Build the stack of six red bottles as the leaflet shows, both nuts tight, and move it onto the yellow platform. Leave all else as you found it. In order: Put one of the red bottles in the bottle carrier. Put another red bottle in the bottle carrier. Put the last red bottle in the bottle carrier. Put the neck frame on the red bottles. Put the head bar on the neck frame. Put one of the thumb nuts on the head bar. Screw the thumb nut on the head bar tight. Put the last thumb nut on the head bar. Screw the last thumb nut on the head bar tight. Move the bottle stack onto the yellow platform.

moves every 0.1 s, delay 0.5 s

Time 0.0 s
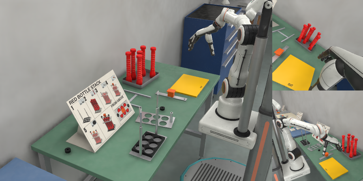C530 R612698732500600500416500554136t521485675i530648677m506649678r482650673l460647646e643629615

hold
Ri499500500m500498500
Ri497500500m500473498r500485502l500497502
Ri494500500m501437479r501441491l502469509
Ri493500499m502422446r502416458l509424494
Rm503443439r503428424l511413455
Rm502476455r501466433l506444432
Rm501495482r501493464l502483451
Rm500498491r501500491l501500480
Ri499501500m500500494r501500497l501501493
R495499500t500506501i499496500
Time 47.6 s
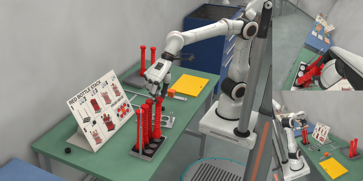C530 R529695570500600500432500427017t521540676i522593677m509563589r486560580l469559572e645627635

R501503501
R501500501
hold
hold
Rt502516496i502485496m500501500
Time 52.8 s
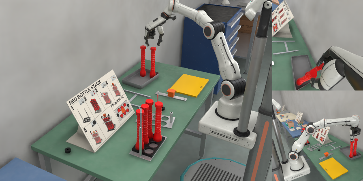C530 R532695760500600499401500488032t521529676i522604678m509562605r486557594l470556585e616645681

R500511497
R500515497
R500514498501500500500
R501511499
R501506499
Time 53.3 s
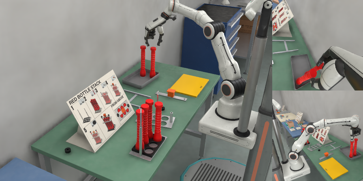C530 R532696761500600500401500488032t521529676i522604678m509562605r486557594l470556585e616645681

R501502499
hold
hold
hold
hold
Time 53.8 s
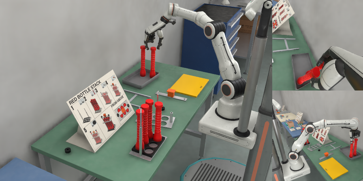C530 R532703760500600501401500488032t521529676i522604678m509562605r486557594l470556585e617644680

hold
R500499498
R500499497
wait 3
Rt500505500i500496500
R501498500t500510500i500490500
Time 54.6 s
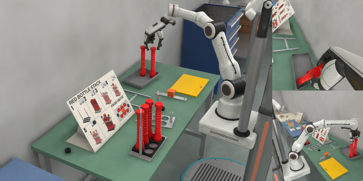C530 R532704760500600501401500488032t521529676i522604678m509562605r486557594l470556585e617643680

Rt500511500i500489500
R501496499t500510500i500489500
R501491497t500503499i500496499m500500499r500500499l500500499
R500483494t501510497i501489497m500500496r500500496l500500497
R498474483t502518495i503482494m500499495l501500496
R496469471t502520494i503481494m500500495r500500496l501501496
R494471459t502521494i503480494m500500495r500500496l501501496
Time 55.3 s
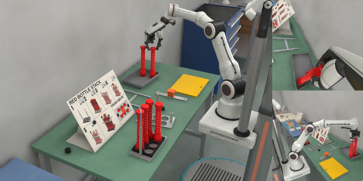C530 R532703760500600501401500488023t521536676i522598678m509562605r486557594l470556585e617643679

R493474451m500500496r500500496
R493477448t501520495m500500496r500501496l501501497
R494478448m500500496r500501496l500501497
R494479448499499500500
R494479447m500500496r500501496l500501497
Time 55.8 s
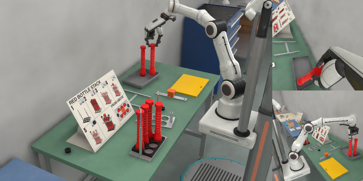C530 R531693753500600501401500488016t522540676i523593677m509561600r486557590l470556581e618640675

R495482447499498500500
R496483445t502521495m500501497r500501497l500501497
R497485446499498500500
R499486445499498500500m500502498r499502498
R500488446499498500500
